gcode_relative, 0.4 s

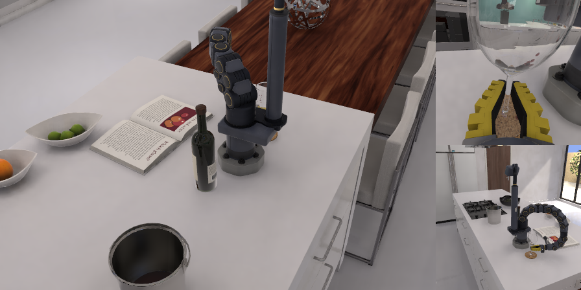R -185 1 69, 39 92 -7, 92 -40 -1, 3. Camera 1145 570 1088, -68 -39 -62, -48 88 -3

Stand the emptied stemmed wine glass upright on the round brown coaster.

G91 G1 X0.1 Y-0.2 Z-0.9 A0.0 B0.0 C0.0 S43.0
